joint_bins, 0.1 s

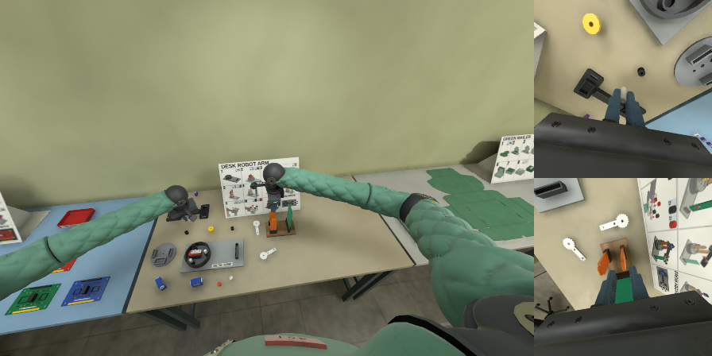R joints 51 39 -71 113 -121 94 -21, 652 -110 164, 0 0 -100, 100 -4 0, 24. L joints 43 53 -68 109 47 -81 82, 696 303 95, 19 10 -98, -47 88 0, 11. Torso joints 929. Base. Camera 147 -10 842, 72 -10 -69, -14 -99 0

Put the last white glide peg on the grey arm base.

128 128 128 128 128 128 128 55 125 131 127 138 125 126 135 0 128 128 128 128
